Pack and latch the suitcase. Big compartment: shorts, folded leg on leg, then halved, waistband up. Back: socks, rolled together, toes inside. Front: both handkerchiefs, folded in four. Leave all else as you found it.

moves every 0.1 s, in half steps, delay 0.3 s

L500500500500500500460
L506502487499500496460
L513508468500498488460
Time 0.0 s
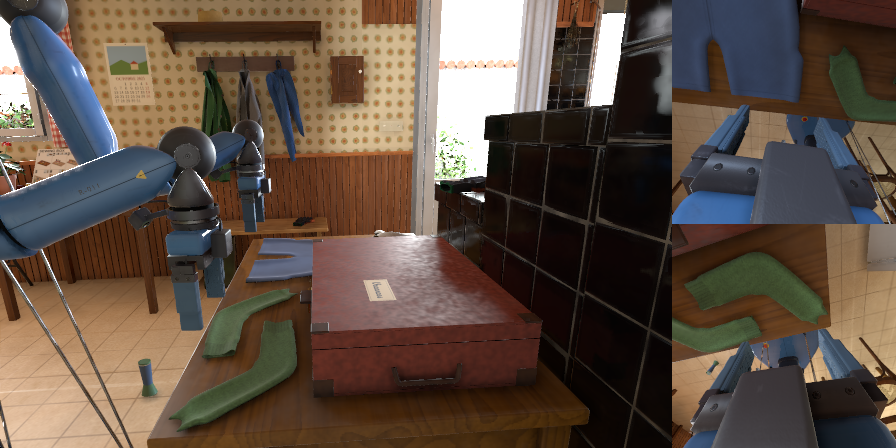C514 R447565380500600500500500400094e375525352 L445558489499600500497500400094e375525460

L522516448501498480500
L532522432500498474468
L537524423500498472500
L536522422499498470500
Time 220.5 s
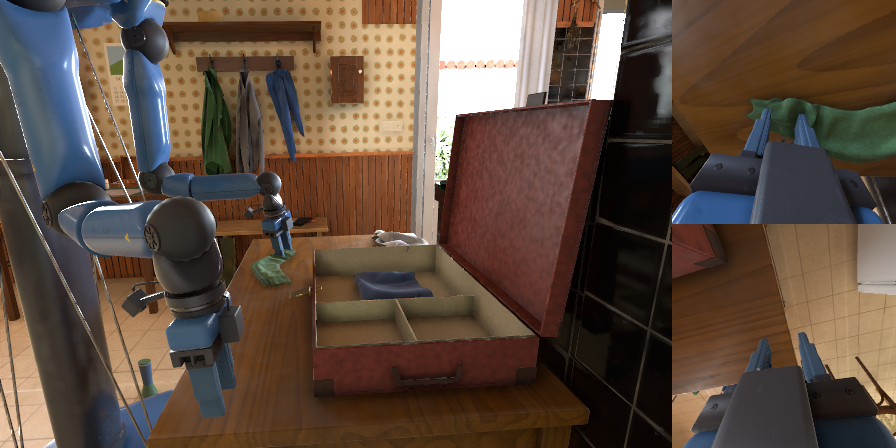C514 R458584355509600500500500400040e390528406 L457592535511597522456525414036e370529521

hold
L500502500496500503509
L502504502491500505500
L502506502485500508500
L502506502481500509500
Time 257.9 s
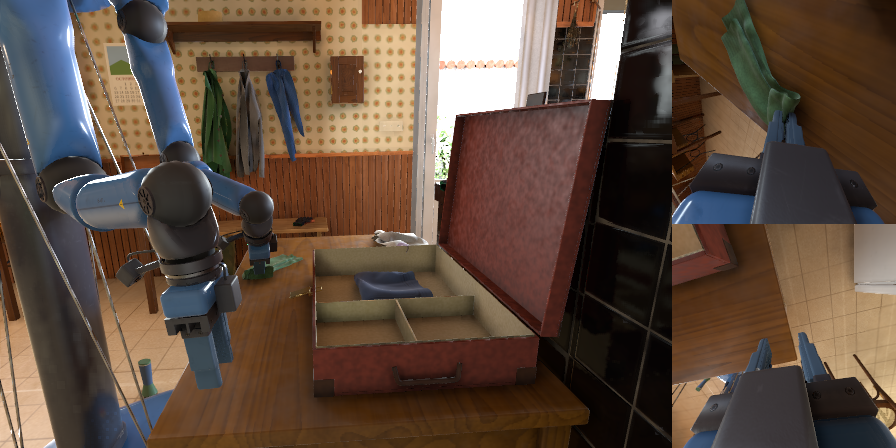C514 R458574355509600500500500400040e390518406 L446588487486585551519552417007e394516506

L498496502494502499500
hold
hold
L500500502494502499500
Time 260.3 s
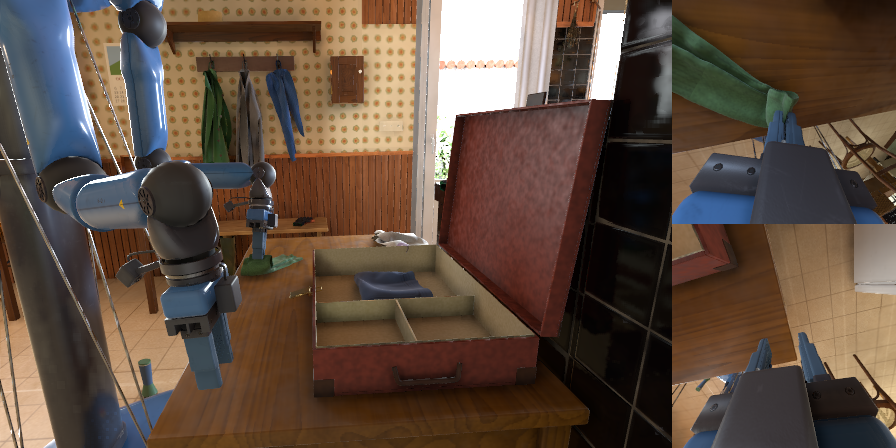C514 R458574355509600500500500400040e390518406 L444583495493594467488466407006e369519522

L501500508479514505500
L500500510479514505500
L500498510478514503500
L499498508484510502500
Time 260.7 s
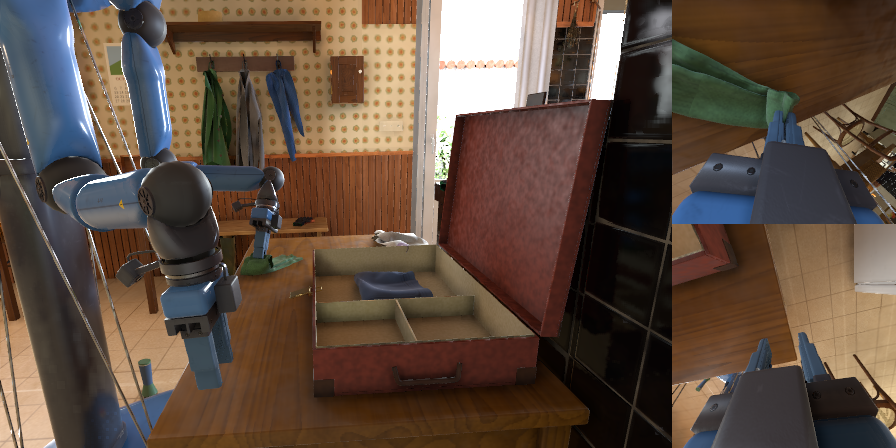C514 R458574355509600500500500400040e390518406 L444583497485587453479451416006e374519521

L499500504490508502500
L498500502494504501500
hold
hold
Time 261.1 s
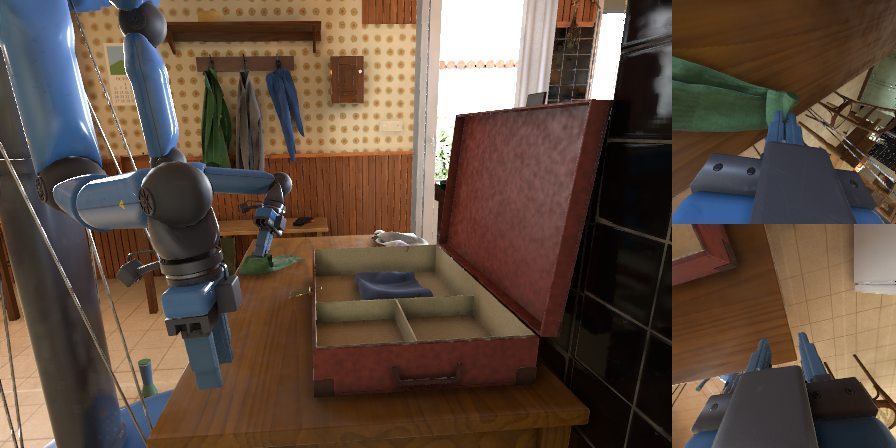C514 R458574355509600500500500400040e390518406 L444583499478579442473438426006e380519522

hold
hold
L500502500494502503500
L500504502490504504500
L503506504487504506500
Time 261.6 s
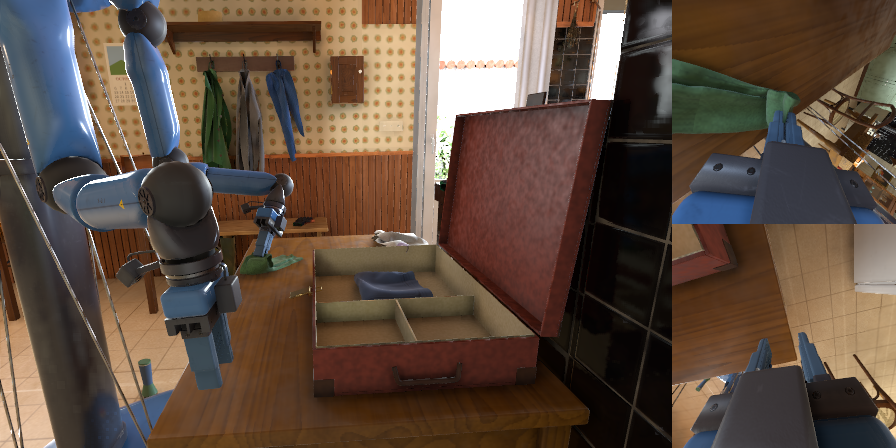C514 R458574355509600500500500400040e390518406 L444583500477577440472436428006e381519522

L503508504485506506500
L503510504485506506500
L505508505485506506500
L505506509489508506500
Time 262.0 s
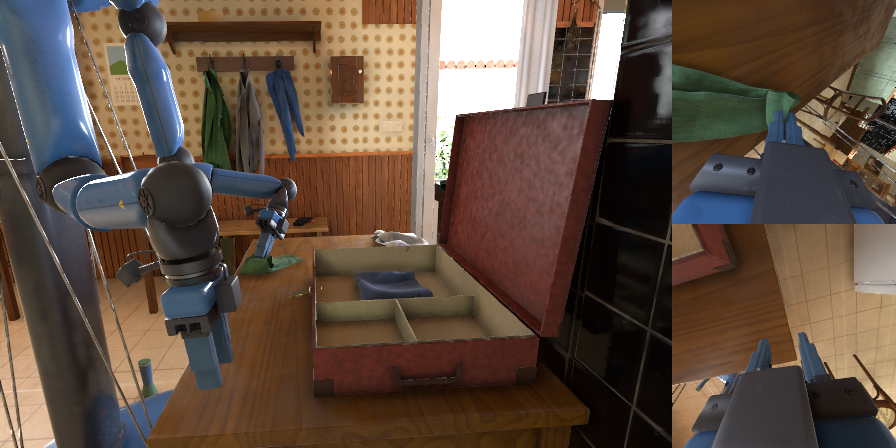C514 R458574355509600500500500400040e390518406 L445585500473571435472430435006e384519523

L508504513493508505500
L508504513494508503500
L508504513494510503500
L508504513492510503500
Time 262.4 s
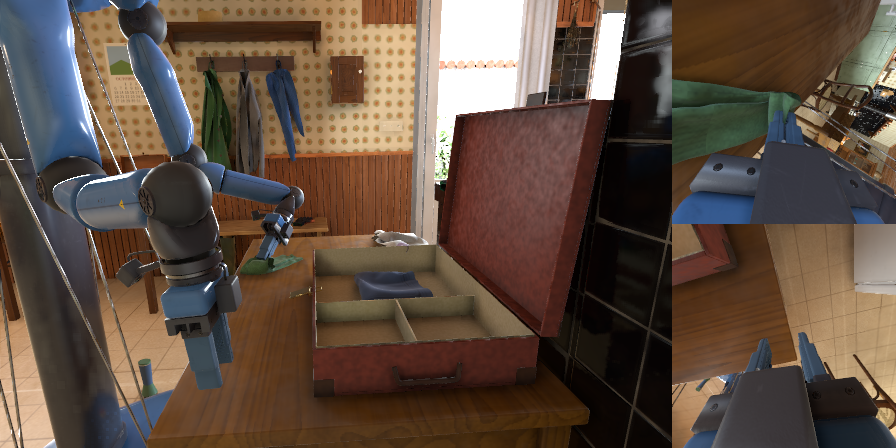C514 R458574355509600500500500400040e390518406 L446586502466563430472422444006e393517526

L508502515492508503500
L508502511496506503500
L505502507498506502500
hold
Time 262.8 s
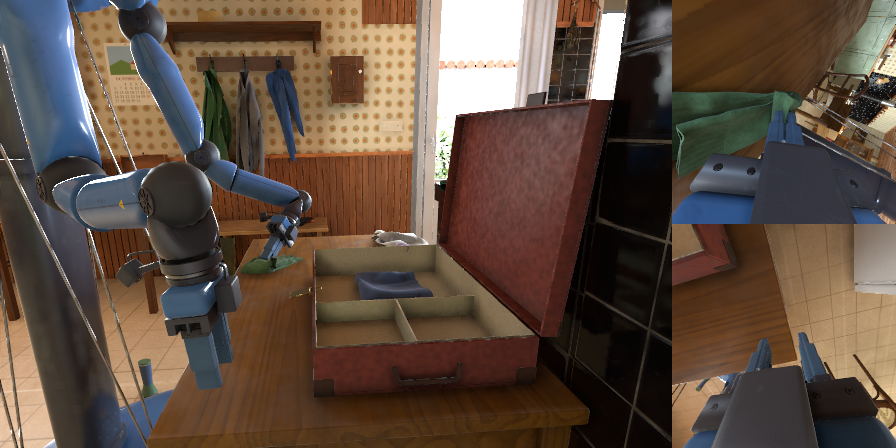C514 R458574355509600500500500400040e390518406 L447587505460558429471419450006e402515528

hold
hold
hold
L500498500498500500516
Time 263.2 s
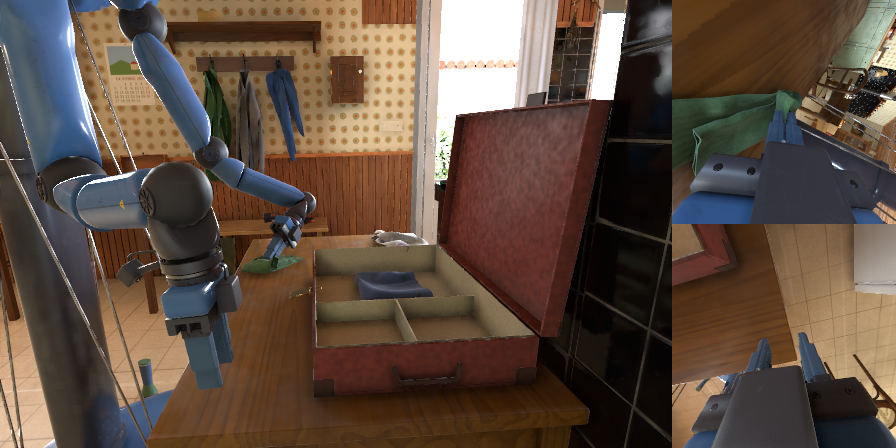C514 R458574355509600500500500400040e390518406 L448588506457556430470417452006e408513530

hold
L500496498
hold
L498496498
L498496498
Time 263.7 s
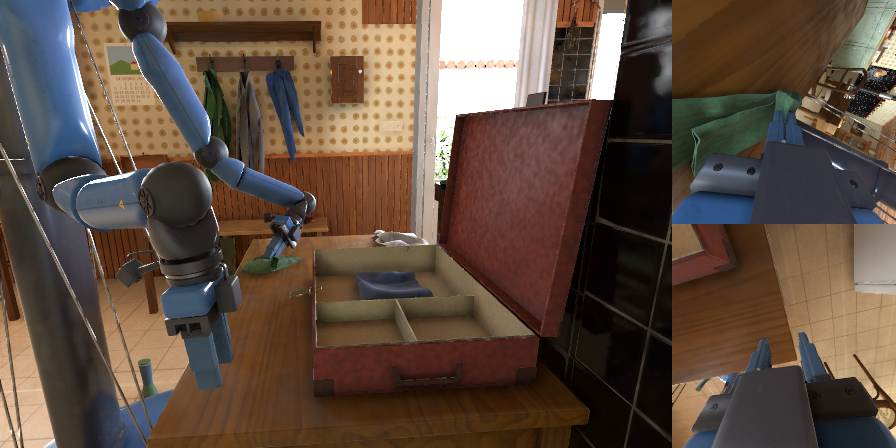C514 R458574355509600500500500400040e390518406 L448588506457556429470417452006e408513530

L498496498
hold
hold
hold
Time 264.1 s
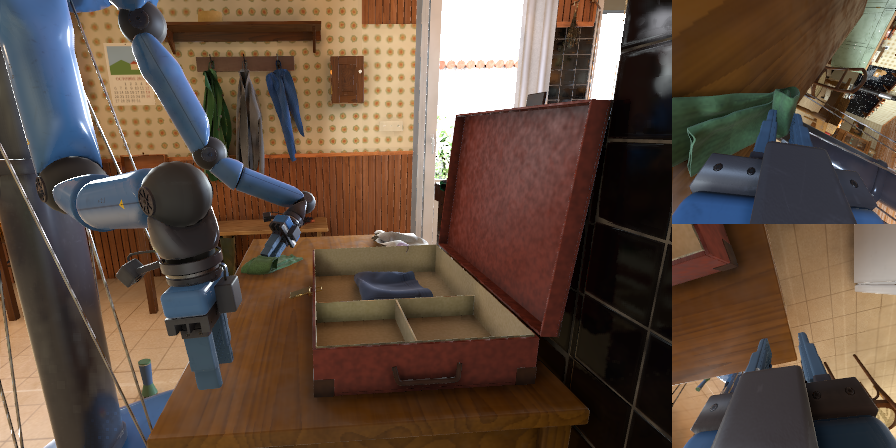C514 R458574355509600500500500400040e390518406 L448587506457556429470417452022e407513530

hold
L502498502
L505498505
L505498509
L508498513
L508498513
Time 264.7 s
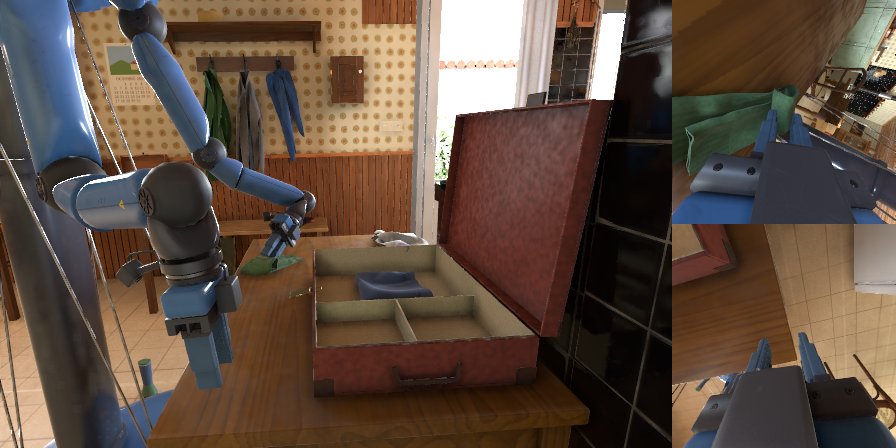C514 R458574355509600500500500400040e390518406 L448586506457556429470417453022e407513530

L508500511
L508500511
L508498513
L505498509
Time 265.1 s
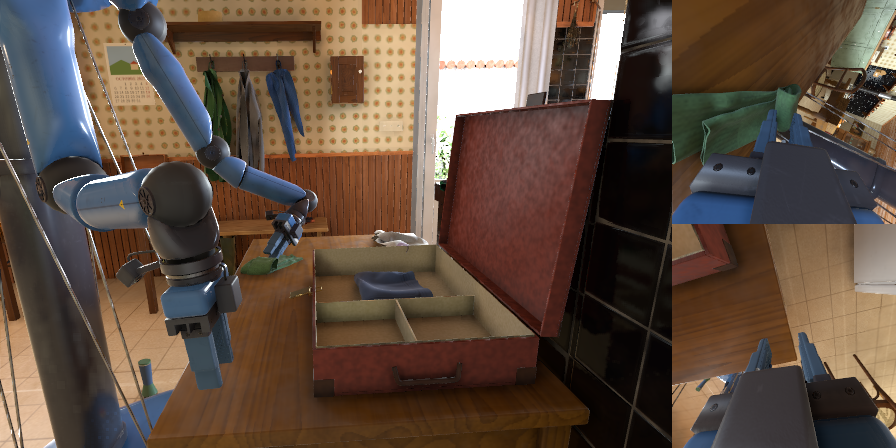C514 R458574355509600500500500400040e390518406 L450586508457556429471417453022e409512531

L503498506
L503500504
hold
hold
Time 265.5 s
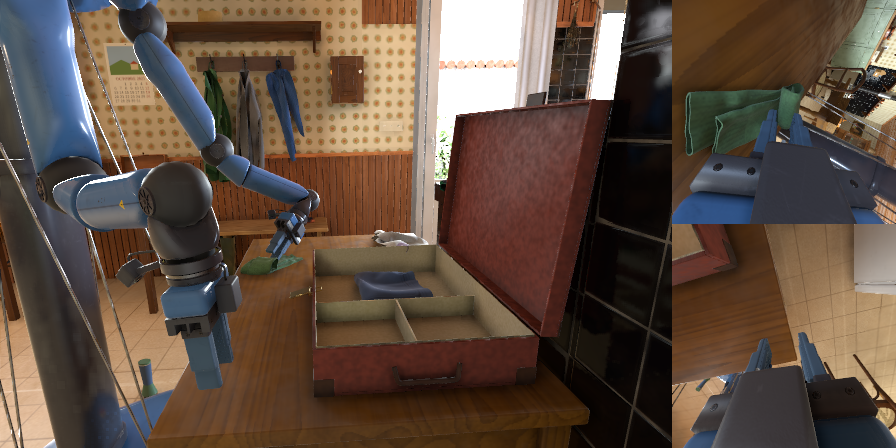C514 R458574355509600500500500400040e390518406 L451586510457556429470417453022e412511533

hold
hold
hold
L498498498
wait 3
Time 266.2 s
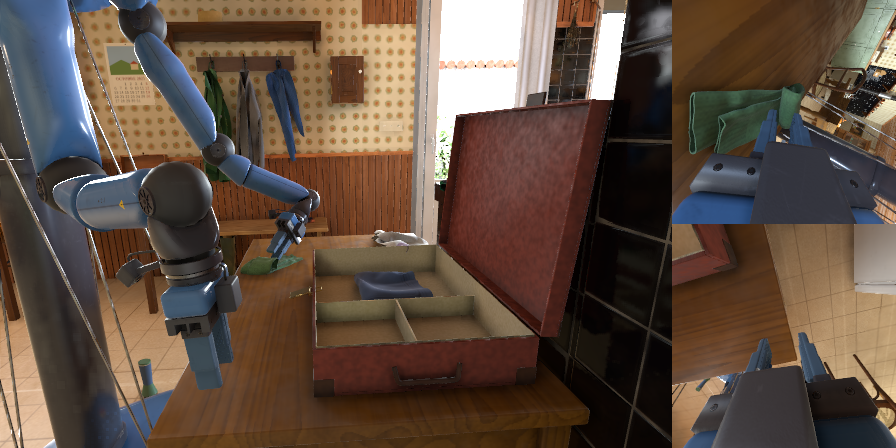C514 R458574355509600500500500400040e390518406 L452586511457556429470417453022e412510533

L500494500507498495528
L500490500517496491500
L496484499522496488500
L496480499526496484500
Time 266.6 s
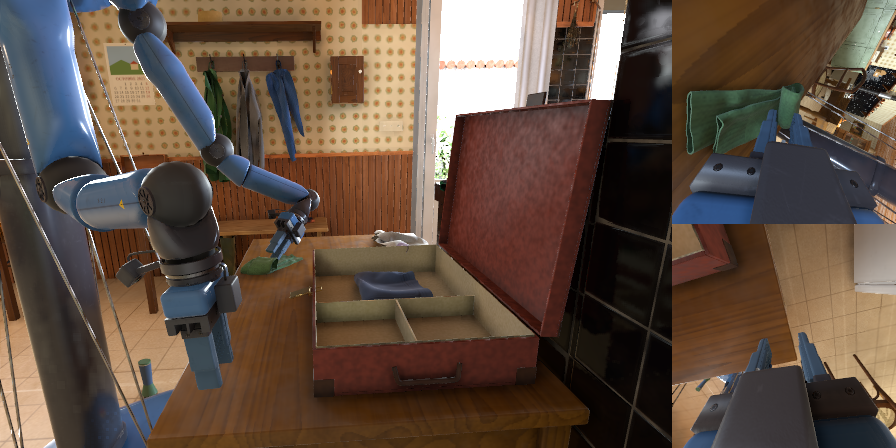C514 R458574355509600500500500400040e390518406 L451586511457556429470417453022e412511533

L496480499530496483500
L496480499530496483500
L496478499528496484500
L496478499528496486500
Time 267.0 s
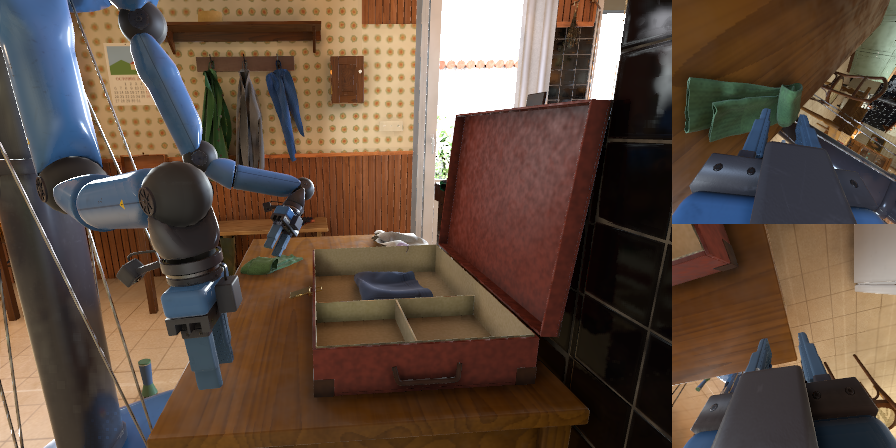C514 R458574355509600500500500400040e390518406 L451583511464570439465429439046e398516528

L495486493528494486500
L494494487528490488500
L491496483531490489500
L491496481531490489500
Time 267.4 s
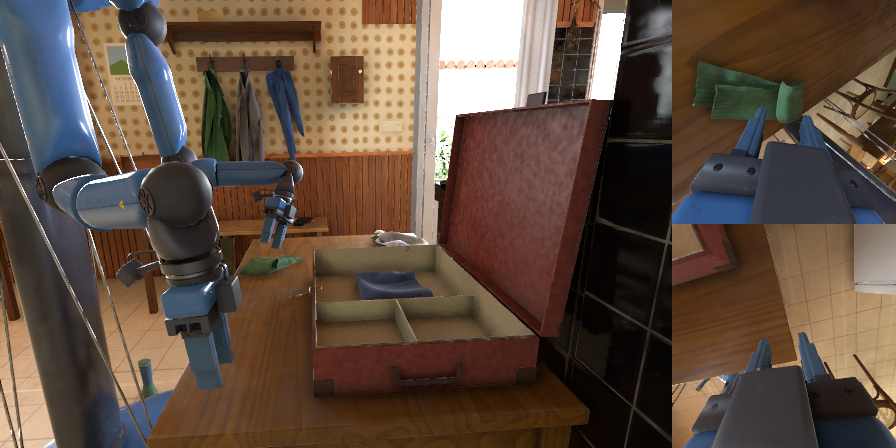C514 R458574355509600500500500400040e390518406 L450578510476586456460450424050e386519523

L491496481528490488500
L491496481528490488500
L491496481529490489500
L491496483529488489500
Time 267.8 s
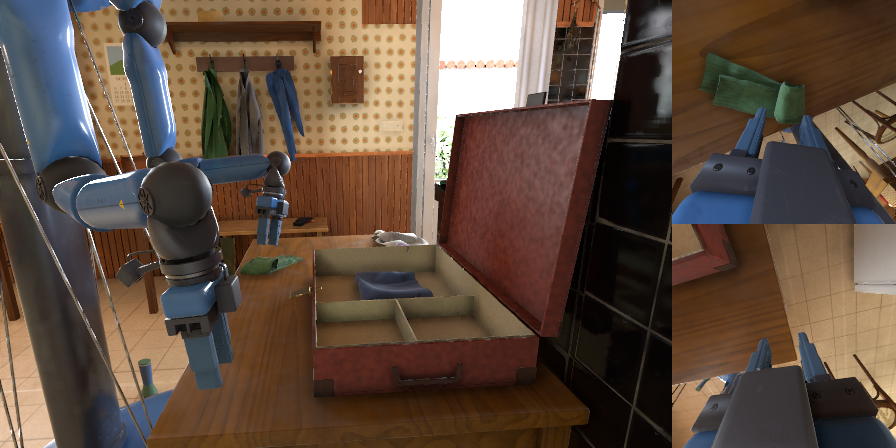C514 R458574355509600500500500400040e390518406 L449577507486596476462473411050e376519521

L491496483529488489500
L489496481531490489500
L489496481531492489500
L489498483531492489500
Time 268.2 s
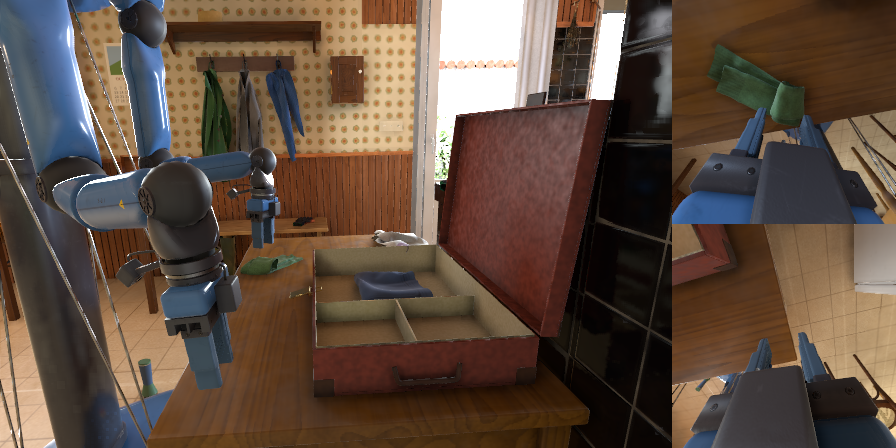C514 R458574355509600500500500400040e390518406 L447576502496600498469497405050e371519522

L492508485531494489500
L496516484531498491500
L498520484531500493500
L498520486531500493500
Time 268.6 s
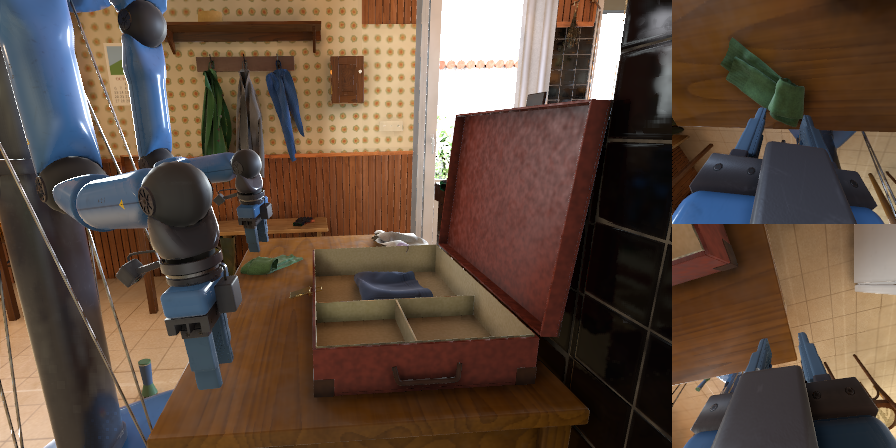C514 R458574355509600500500500400040e390518406 L444575498504598522476522405050e371519523

L498518484531500493500
L496518484533502493500
L496526488531502493500
L497530492527500494500
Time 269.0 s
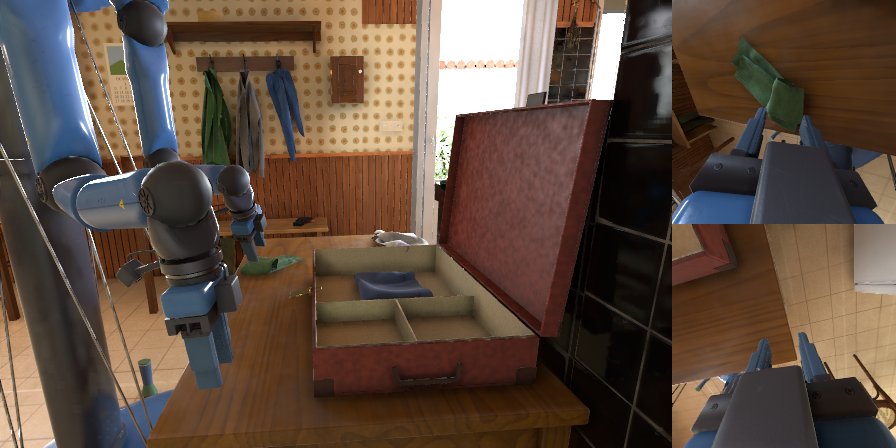C514 R458574355509600500500500400040e390518406 L444579495509589545479546414050e377519520

L500530498521500495500
L501524504514500496500
L501514504
hold
